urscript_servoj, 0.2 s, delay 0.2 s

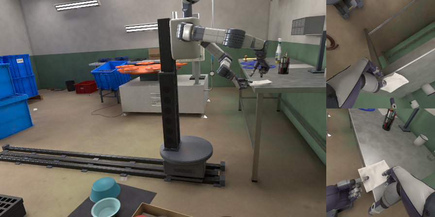R joints 78 35 -94 95 85 -53 19, 521 -49 871, -32 3 -95, 68 70 -21, 71, tips 15 -12 123, 15 105 124, 6 44 74, -10 40 67, -21 39 60. L joints 47 13 -98 103 -7 -95 -79, 492 4 805, 99 11 -1, 1 0 100, 0, tips 16 -36 125, 20 -49 125, 6 -45 63, -10 -42 56, -22 -42 51. Torso joints 688. Base. Camera 302 -1618 1146, -27 91 -30, 96 26 -7
servoj([1.3699, 0.6181, -1.6327, 1.6665, 1.4836, -0.9293, 0.3393]) # right
rq_move(66) # right
set_thumb([0.015, -0.012, 0.123]) # right
set_index([0.015, 0.105, 0.124]) # right
set_middle([0.006, 0.044, 0.074]) # right
set_ring([-0.010, 0.040, 0.067]) # right
set_little([-0.021, 0.039, 0.060]) # right
servoj([0.8212, 0.2349, -1.7072, 1.7956, -0.1140, -1.6594, -1.3725]) # left
rq_move(255) # left
set_thumb([0.016, -0.036, 0.125]) # left
set_index([0.020, -0.049, 0.125]) # left
set_middle([0.006, -0.045, 0.063]) # left
set_ring([-0.010, -0.042, 0.056]) # left
set_little([-0.022, -0.042, 0.051]) # left
set_torso([0.688])
set_base([0.000, 0.000, 0.0000])

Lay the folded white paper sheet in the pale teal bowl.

servoj([1.4682, 0.8449, -1.5816, 1.7973, 1.6347, -1.0341, 0.2195]) # right
set_thumb([0.014, -0.012, 0.123]) # right
set_index([0.015, 0.106, 0.124]) # right
set_middle([0.006, 0.044, 0.075]) # right
set_ring([-0.010, 0.040, 0.066]) # right
set_little([-0.022, 0.039, 0.060]) # right
servoj([0.8357, 0.2515, -1.6944, 1.8503, -0.1002, -1.6943, -1.3892]) # left
set_thumb([0.016, -0.051, 0.120]) # left
set_index([0.019, -0.034, 0.118]) # left
set_little([-0.021, -0.042, 0.051]) # left
